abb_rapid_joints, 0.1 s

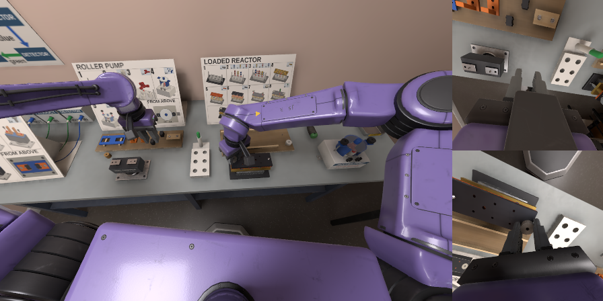R joints 114 17 65 109 85 78 -160, 398 3 107, 0 0 -100, -66 75 0, 25. L joints 159 55 17 121 -42 -80 69, 425 308 161, 0 0 -100, 15 -99 0, 25. Torso joints 780. Base. Head 5 59. Camera 118 6 620, 52 5 -85, 9 -100 0
T_ROB_R: MoveAbsJ [114.3,16.5,64.6,109.3,85.2,78.4,-159.8], vmax, fine, tool0;
T_ROB_R: g_MoveTo 25.1;
T_ROB_L: MoveAbsJ [158.6,54.6,16.9,120.7,-41.7,-79.7,69.0], vmax, fine, tool0;
T_ROB_L: g_MoveTo 25.0;
Set_torso [779.5];
Set_base [0.0,0.0,0.0];
Set_head [5.0,58.6];

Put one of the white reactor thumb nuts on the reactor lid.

T_ROB_R: MoveAbsJ [113.9,16.4,64.3,109.2,84.8,78.0,-159.5], vmax, fine, tool0;
T_ROB_R: g_MoveTo 19.1;
